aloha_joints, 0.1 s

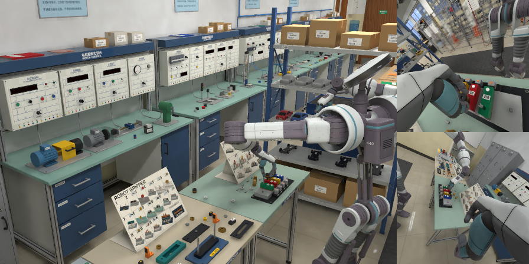R joints 108 74 -96 97 125 -72 -62, 598 -401 384, 0 0 -100, 17 99 0, 22, tips 24 29 133, 25 88 135, 9 54 92. L joints 94 53 -113 106 119 -49 -77, 513 164 109, 0 1 -100, 36 93 1, 17, tips 22 -39 153, 34 -76 154, 9 -75 154. Torso joints 558. Base. Camera -1105 1653 1169, 81 -49 -34, -52 -86 0
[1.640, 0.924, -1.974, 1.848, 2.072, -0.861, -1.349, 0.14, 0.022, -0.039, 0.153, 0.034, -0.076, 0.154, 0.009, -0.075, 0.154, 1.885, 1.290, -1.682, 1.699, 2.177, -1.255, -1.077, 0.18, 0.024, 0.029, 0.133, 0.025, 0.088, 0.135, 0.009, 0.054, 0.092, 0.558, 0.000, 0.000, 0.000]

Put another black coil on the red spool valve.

[1.629, 0.920, -1.972, 1.842, 2.068, -0.857, -1.354, 0.02, 0.023, -0.055, 0.148, 0.033, -0.069, 0.152, 0.009, -0.067, 0.151, 1.885, 1.290, -1.682, 1.699, 2.177, -1.255, -1.077, 0.18, 0.025, 0.029, 0.133, 0.025, 0.088, 0.135, 0.009, 0.054, 0.092, 0.558, 0.000, 0.000, 0.000]
